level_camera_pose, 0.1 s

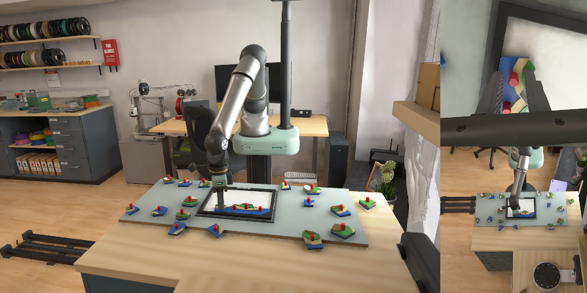R -28 499 873, 1 100 0, -6 0 100, 24. Base. Camera 544, -2 31 95, 100 6 0
R493625468501600500494500600024 B500500500

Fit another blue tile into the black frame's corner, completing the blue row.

R493624468501600500494500600024
